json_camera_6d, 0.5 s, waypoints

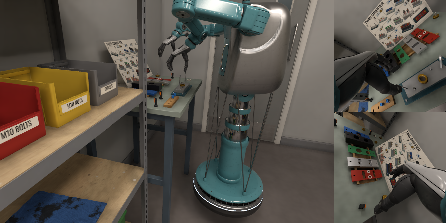R 4 -404 1504, -3 92 38, -93 11 -36, 96, tips 16 -11 123, 23 105 124, 7 104 125. L 62 -242 1184, -3 92 38, 97 11 -20, 62, tips 15 -8 124, 21 -85 125, 4 -86 125. Base. Camera 1210, 3 -93 -37
{"right": {"position": [0.004, -0.404, 1.504], "rotation": [0.373, 0.369, -0.851, -0.927, 0.114, -0.357], "gripper": 0.096, "thumb": [0.016, -0.011, 0.123], "index": [0.023, 0.105, 0.124], "middle": [0.007, 0.104, 0.125]}, "left": {"position": [0.062, -0.242, 1.184], "rotation": [0.223, -0.368, 0.903, 0.975, 0.108, -0.196], "gripper": 0.062, "thumb": [0.015, -0.008, 0.124], "index": [0.021, -0.085, 0.125], "middle": [0.004, -0.086, 0.125]}, "base": [0.000, 0.000, 0.000]}

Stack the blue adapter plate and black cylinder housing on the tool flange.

{"right": {"position": [-0.005, -0.393, 1.482], "rotation": [0.430, 0.361, -0.828, -0.902, 0.136, -0.410], "gripper": 0.079, "thumb": [0.015, 0.002, 0.124], "index": [0.024, 0.092, 0.125], "middle": [0.007, 0.095, 0.125]}, "left": {"position": [0.056, -0.239, 1.174], "rotation": [0.270, -0.362, 0.892, 0.962, 0.126, -0.241], "gripper": 0.066, "thumb": [0.015, -0.006, 0.124], "index": [0.021, -0.087, 0.125], "middle": [0.004, -0.088, 0.125]}, "base": [0.000, 0.000, 0.000]}
